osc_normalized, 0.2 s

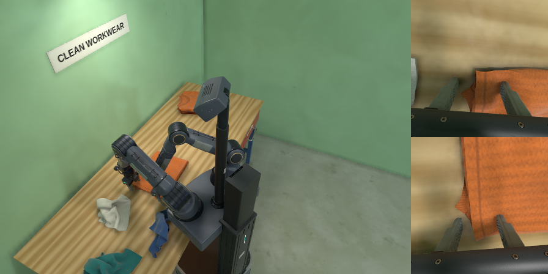R 312 135 816, 4 -11 -99, 34 -93 12, 54. L 503 204 818, 5 -12 -99, 33 -93 13, 66. Base. Camera -555 621 2184, 52 -52 -68, -71 -70 -1

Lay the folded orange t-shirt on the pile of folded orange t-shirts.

[-0.001, 0.004, 0.000, -0.004, 0.000, 0.000, 0.02, 0.000, 0.003, 0.000, 0.000, 0.000, 0.000, 0.03, 0.000, 0.000, 0.000]
